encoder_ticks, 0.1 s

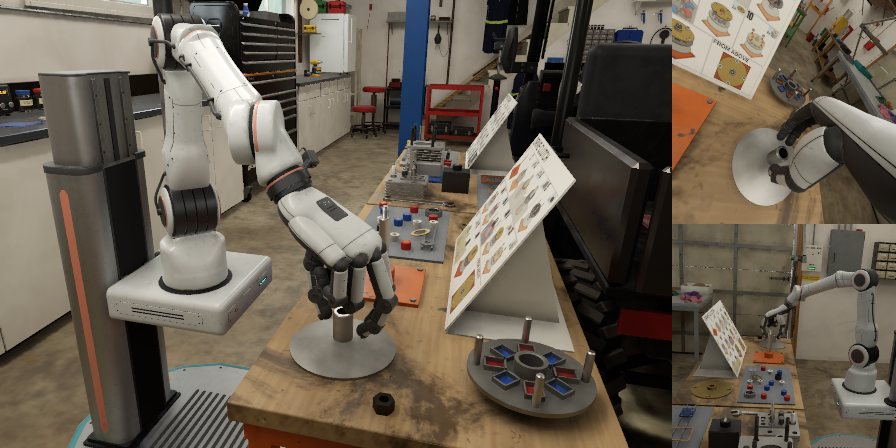R joints 45 1 111 18 44 -60, 505 -329 53, 0 0 -100, 96 -26 0, 49, tips 21 32 176, 33 102 178, 8 103 178, -14 57 93, -30 55 84. Torso joints 317. Base. Camera 647 -954 419, -23 91 -33, 97 25 1
2564,2060,3315,2253,2549,1363,49,21,32,176,33,102,178,8,103,178,-14,57,93,-30,55,84,317,0,0,2048

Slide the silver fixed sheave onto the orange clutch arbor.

2564,2063,3321,2262,2538,1358,52,22,30,176,33,103,178,8,103,178,-14,57,94,-30,55,84,317,0,0,2048
